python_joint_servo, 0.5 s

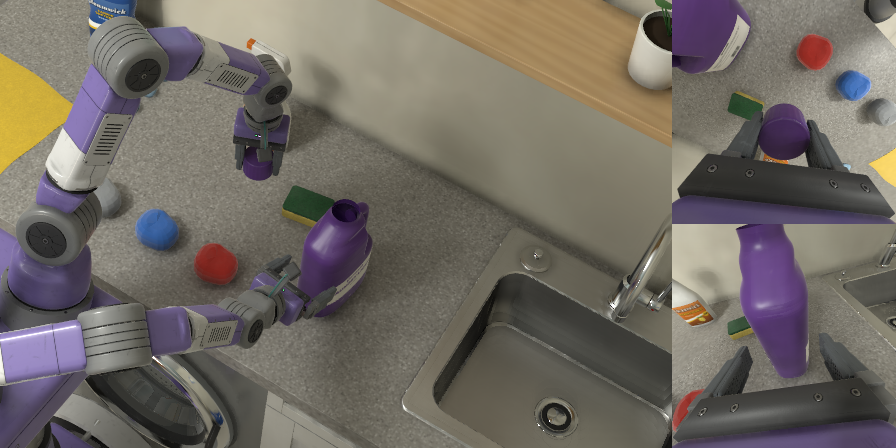R joints -38 77 13 81 122 20 14, 372 423 142, 10 89 -44, 99 -11 0, 94. L joints 16 5 -50 109 -6 50 53, 184 542 220, 0 0 -100, -91 -41 0, 57. Torso joints 355. Camera 817 -587 1819, -22 55 -80, 85 51 12
right.servo_j([-0.661, 1.342, 0.234, 1.413, 2.129, 0.340, 0.238])
right.gripper.move(0.094)
left.servo_j([0.285, 0.082, -0.864, 1.908, -0.109, 0.866, 0.919])
left.gripper.move(0.057)
torso.move(0.355)

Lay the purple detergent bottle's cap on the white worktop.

right.servo_j([-0.583, 1.037, 0.208, 1.780, 2.157, 0.414, 0.202])
left.servo_j([0.629, 0.370, -0.631, 1.978, 0.172, 0.539, 0.031])
left.gripper.move(0.048)
